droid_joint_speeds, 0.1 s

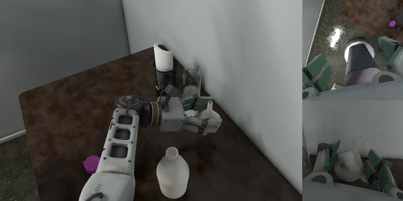R joints 60 64 -82 83 0 -77 -72, 670 -663 102, 45 -85 -26, -88 -47 0, 68. L joints 126 15 -91 77 -57 105 -114, 507 -19 492, 0 0 -100, 0 -100 0, 112. Torso joints 205. Camera 145 -721 711, 63 28 -72, 33 -94 -8

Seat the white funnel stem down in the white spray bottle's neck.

[0.10, 0.21, 0.13, 0.39, 0.08, -0.14, -0.12, 0.42, 0.00, 0.00, 0.00, 0.00, 0.00, 0.00, 0.00, 0.00, 0.000]
